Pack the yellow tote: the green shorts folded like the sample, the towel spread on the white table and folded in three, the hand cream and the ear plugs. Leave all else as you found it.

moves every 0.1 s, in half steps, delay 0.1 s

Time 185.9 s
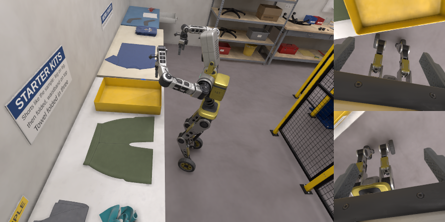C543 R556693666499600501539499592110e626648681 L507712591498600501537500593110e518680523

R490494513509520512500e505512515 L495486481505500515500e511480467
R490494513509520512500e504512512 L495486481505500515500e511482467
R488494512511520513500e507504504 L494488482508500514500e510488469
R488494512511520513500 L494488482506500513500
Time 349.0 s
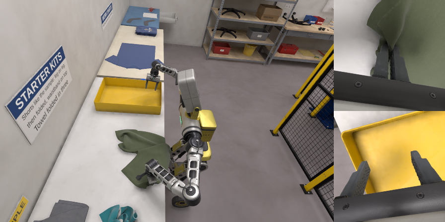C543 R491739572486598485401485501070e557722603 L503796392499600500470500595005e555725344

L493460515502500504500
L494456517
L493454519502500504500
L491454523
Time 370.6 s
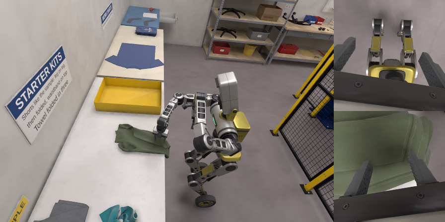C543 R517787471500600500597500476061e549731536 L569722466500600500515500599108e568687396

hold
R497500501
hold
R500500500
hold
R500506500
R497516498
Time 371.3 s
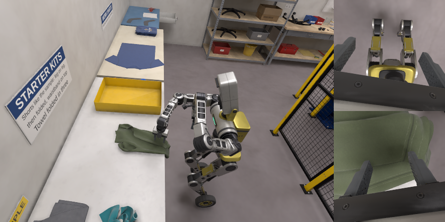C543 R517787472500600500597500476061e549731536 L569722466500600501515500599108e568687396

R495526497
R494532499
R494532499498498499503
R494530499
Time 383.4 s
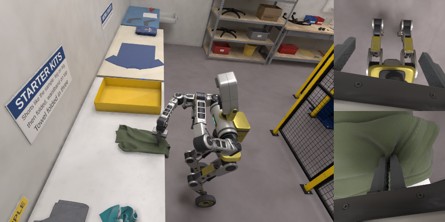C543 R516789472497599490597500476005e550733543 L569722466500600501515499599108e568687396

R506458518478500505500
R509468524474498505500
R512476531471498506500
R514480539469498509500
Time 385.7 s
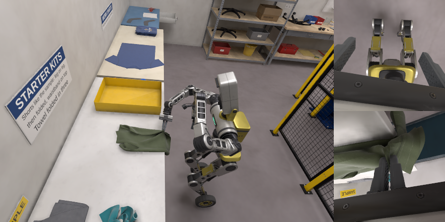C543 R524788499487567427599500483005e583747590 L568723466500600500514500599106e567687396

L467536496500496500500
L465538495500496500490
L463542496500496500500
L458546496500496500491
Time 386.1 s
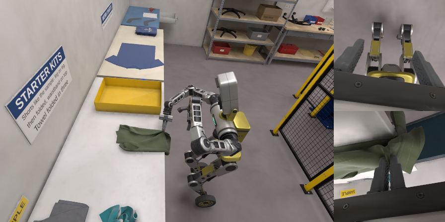C543 R524788499487567427599500483005e583747590 L560731465500600500512500599082e565693394

L457550497500496500500
L455552496500494500492
L455554496500494500500
L455558496500494500493
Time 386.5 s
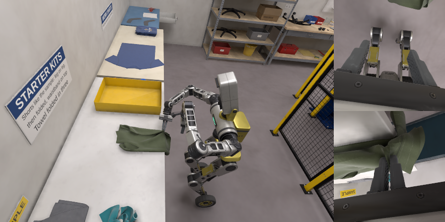C543 R524789499487567427599500483005e583747590 L551743464500600500508500600065e562700393

L455560496499494502500
L454560498499494502495
L454562498500494500500
L457562497500494500500
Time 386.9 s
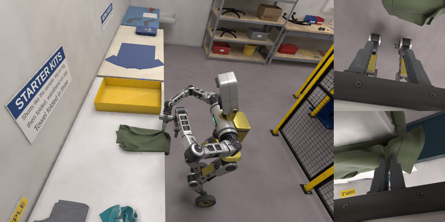C543 R524789499487567427599500483005e583747590 L541756463501600500503500600053e559707394

L459562498502494501500e492526505
L459562498501494503497
L462560498499496502500
L465558500500496500500
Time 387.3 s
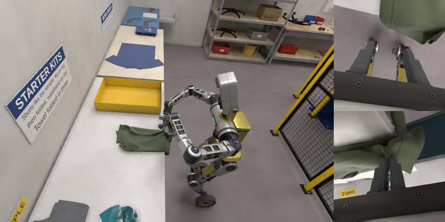C543 R524789499487567427599500483005e583747590 L532769462500600500499500600050e558714395

L467556501500496500500
L471554498500496500500
L472550499
L475548499502496501503
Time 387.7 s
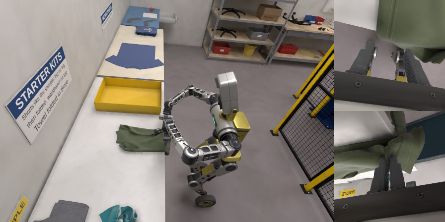C543 R524789499487567427599500483005e583747590 L526781462501600500497500600050e556720397

L478544501
L483538501499498502496
L488522500
hold
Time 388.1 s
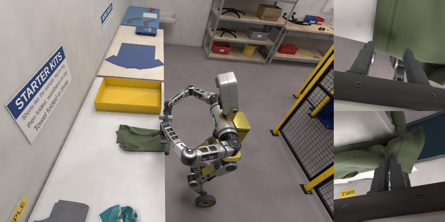C543 R524789499487567427599500483005e583747590 L522788462500600500495500600049e555724399

L500500500
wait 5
L497498501
hold
hold
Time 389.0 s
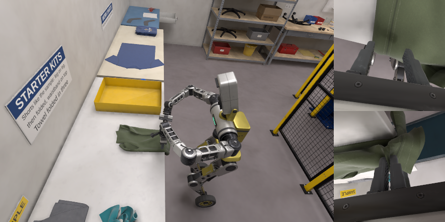C543 R524789499487567427599500483005e583747590 L521788462500600500495500600049e555724399

hold
L500510500
L501522503501498498503
L501530503
L501532503500500500494
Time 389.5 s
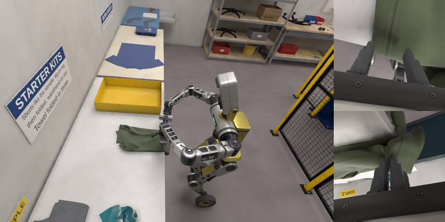C543 R524789499487567427599500483005e583747590 L522791462500600500494500600052e555726400

L499530502
L500524500
L500514500
hold
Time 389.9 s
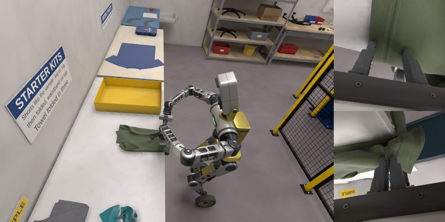C543 R524789499487567427599500483005e583747590 L522797463500600500495500600046e555729400

hold
L500500500
L500502500
L500504500
L500504500
L500504500
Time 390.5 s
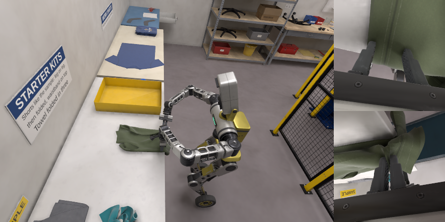C543 R524789499487567427599500483005e583747590 L521798463500600500495500600046e555729400

L500504500
L500504500
L500504500
L500504500500500500494
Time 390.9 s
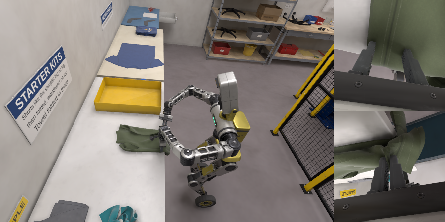C543 R524789499487567427599500483005e583747590 L521798463500600500495500600046e555729401

L500504500
L500506500
hold
L501506498500500500495
hold
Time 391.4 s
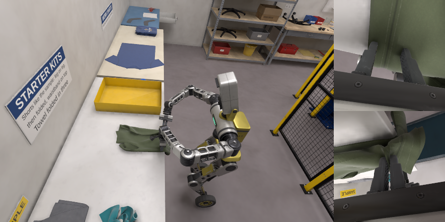C543 R524788499487567427599500483005e583747590 L521798463500600500495500600035e555729401

L501506498501498498494
hold
L500506500500500500494
hold
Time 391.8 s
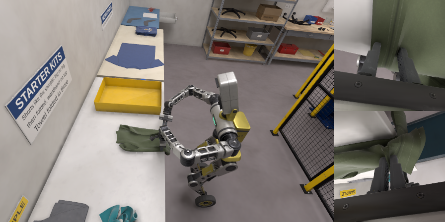C543 R524789499487567427599500483005e583747590 L521798463500600501494499600025e555730400

R499500502 L503506499500500500495
hold
L501506498498500499493
hold
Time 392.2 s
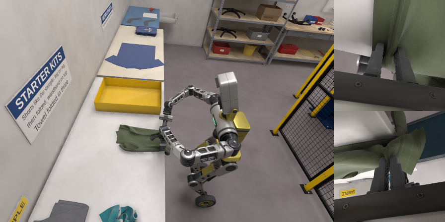C543 R524789499487567427599500483005e583747590 L521798463500600501494499600015e555729400

L500508500500500500495
hold
L501506498501500498495
hold
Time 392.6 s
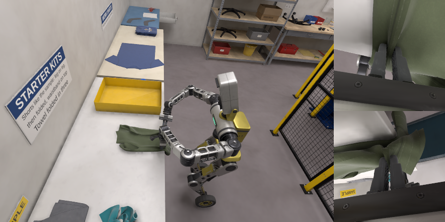C543 R524788499487567427599500483005e583747590 L521798463500600501494499600010e555729400

L501508498498500499495
L501508498498500499495
hold
L501506498500500500500
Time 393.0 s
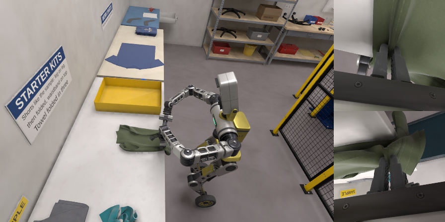C543 R524789499487567427599500483005e583747590 L521798463500600500494500600008e555730401

hold
L501508498
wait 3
R499496495496498500500 L500500488507500500500
R499492490493496500500 L501490479514500499500
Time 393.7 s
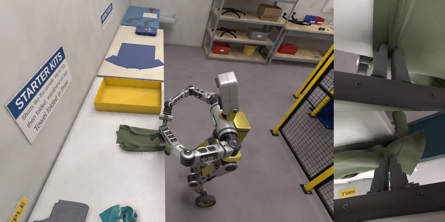C543 R524788499487566426599500483005e583747590 L521798463500600501494499600008e555730399

R498490485492496502500 L500482474519500500500
R498490485489496503500 L499478471521500501500
R497492482487496502500 L498482468523500500500
R497494477487494502500 L499486464525500501500
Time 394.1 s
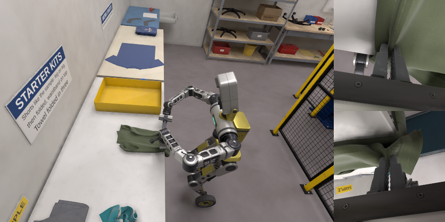C543 R524787496489561421599500486005e582749589 L521795457499599516494484599007e560730387

R495496474489494503500 L498490461527500502500
R496500472490494501500 L498496461528500501500
R497502470490494501500 L497500458526500500500
R496506472490494501500 L497502458525502501500
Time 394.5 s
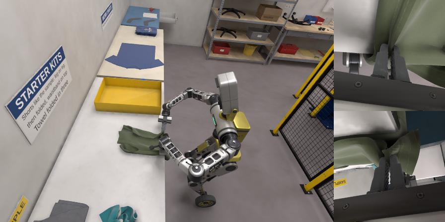C543 R524786490493554416600500491005e580753585 L521793450498594535494465593007e569734374

R496506472490496501500 L496502460525502501500
R498508473490496501500 L497504463523500500500
R499510476492496502500 L498506466519500500500
R498510480495498501500 L497506470516500500500
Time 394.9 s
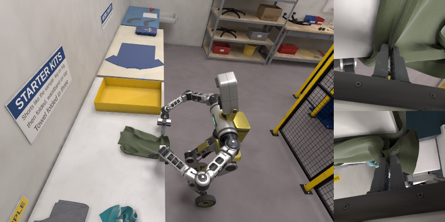C543 R523787484496547412600500495005e578758581 L521794442498586551495449586006e577738366

R497506489497498501500 L498504480
hold
L499500497500500500500
hold
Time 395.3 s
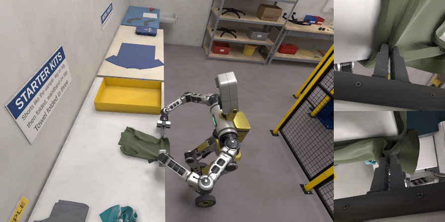C543 R523788481497545411600500496005e577759580 L521794439497583556496444583006e579739365

hold
R501500503500502500513
hold
hold
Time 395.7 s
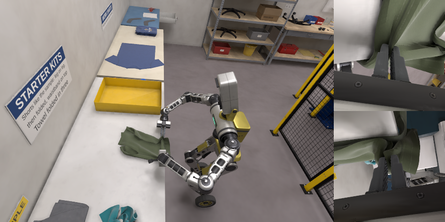C543 R523789481496545411600500496018e578759580 L521794439497583556496444582006e579739365

hold
R498498503
R498494515503500499500
R498490529504500500504
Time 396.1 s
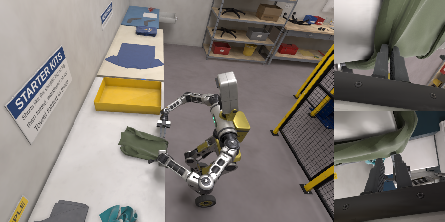C543 R523788482496545411600500495018e578758581 L520794439497583556496444583006e579739365

R500486538505500499500
R503482542505500499515
R509480543507500500500
R514478546507500500526
